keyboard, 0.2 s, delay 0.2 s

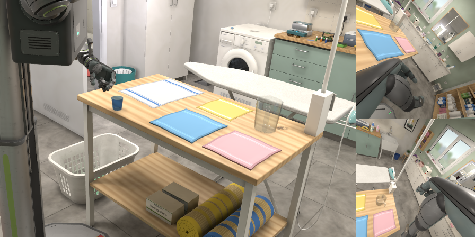R 243 -78 1460, 0 100 0, 100 0 7, 114, tips 18 -13 147, 25 124 148, 5 125 149, -15 125 145, -33 123 122. L -280 548 1520, -2 26 -97, -96 -26 -5, 26, tips 18 -25 148, 18 -86 150, 8 -52 89, -12 -48 79, -25 -47 71. Camera 1618, 3 41 91, 100 -7 0

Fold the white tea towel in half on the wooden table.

L> a26 f3 w29 i3 e2 j6
